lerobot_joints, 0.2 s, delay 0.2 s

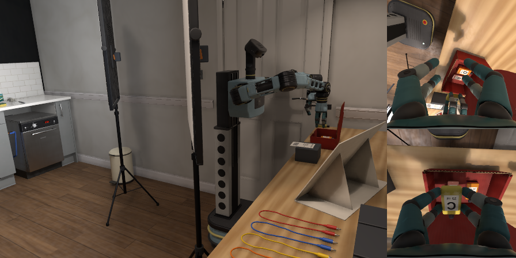R joints 110 3 -111 77 113 -76 -24, 480 39 949, 2 -1 -100, -2 100 -1, 32, tips 19 -24 131, 19 24 131, -19 24 131, -19 -24 131. L joints 112 67 -105 122 -76 80 71, 414 209 979, 6 -19 -98, 95 31 -1, 44, tips 19 30 131, 19 -30 131, -19 -30 131, -19 30 131. Torso joints 657. Base. Camera 710 -1806 1392, -50 83 -25, 86 51 -4
{"right_j1.pos": 109.8, "right_j2.pos": 3.4, "right_j3.pos": -110.7, "right_j4.pos": 77.1, "right_j5.pos": 112.7, "right_j6.pos": -76.3, "right_j7.pos": -23.7, "right_grip.pos": 29, "right_thumb_x.pos": 18.6, "right_thumb_y.pos": -24.3, "right_thumb_z.pos": 130.7, "right_index_x.pos": 18.6, "right_index_y.pos": 24.1, "right_index_z.pos": 130.6, "right_middle_x.pos": -18.6, "right_middle_y.pos": 23.8, "right_middle_z.pos": 130.9, "right_ring_x.pos": -18.6, "right_ring_y.pos": -24.5, "right_ring_z.pos": 130.8, "left_j1.pos": 112.0, "left_j2.pos": 67.1, "left_j3.pos": -104.6, "left_j4.pos": 121.6, "left_j5.pos": -75.9, "left_j6.pos": 79.6, "left_j7.pos": 71.2, "left_grip.pos": 39, "left_thumb_x.pos": 18.5, "left_thumb_y.pos": 29.7, "left_thumb_z.pos": 131.1, "left_index_x.pos": 18.6, "left_index_y.pos": -30.1, "left_index_z.pos": 131.2, "left_middle_x.pos": -18.6, "left_middle_y.pos": -29.6, "left_middle_z.pos": 131.1, "left_ring_x.pos": -18.6, "left_ring_y.pos": 29.6, "left_ring_z.pos": 130.9, "t1.pos": 657.1, "forward.pos": 0.0, "left.pos": 0.0, "turn_left.pos": 0.0}

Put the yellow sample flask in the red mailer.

{"right_j1.pos": 104.3, "right_j2.pos": -0.4, "right_j3.pos": -112.6, "right_j4.pos": 68.7, "right_j5.pos": 110.2, "right_j6.pos": -74.2, "right_j7.pos": -24.8, "right_grip.pos": 15, "right_thumb_x.pos": 18.6, "right_thumb_y.pos": -12.0, "right_thumb_z.pos": 127.5, "right_index_x.pos": 18.6, "right_index_y.pos": 2.3, "right_index_z.pos": 122.8, "right_middle_x.pos": -18.6, "right_middle_y.pos": 2.1, "right_middle_z.pos": 123.3, "right_ring_x.pos": -18.6, "right_ring_y.pos": -2.5, "right_ring_z.pos": 122.9, "left_j1.pos": 109.5, "left_j2.pos": 68.6, "left_j3.pos": -103.3, "left_j4.pos": 119.9, "left_j5.pos": -74.3, "left_j6.pos": 78.1, "left_j7.pos": 53.2, "left_grip.pos": 39, "left_thumb_x.pos": 18.5, "left_thumb_y.pos": 29.9, "left_thumb_z.pos": 131.1, "left_index_x.pos": 18.6, "left_index_y.pos": -30.6, "left_index_z.pos": 131.2, "left_middle_x.pos": -18.6, "left_middle_y.pos": -29.8, "left_middle_z.pos": 131.2, "left_ring_x.pos": -18.6, "left_ring_y.pos": 29.5, "left_ring_z.pos": 130.9, "t1.pos": 657.1, "forward.pos": 0.2, "left.pos": 0.1, "turn_left.pos": 0.0}
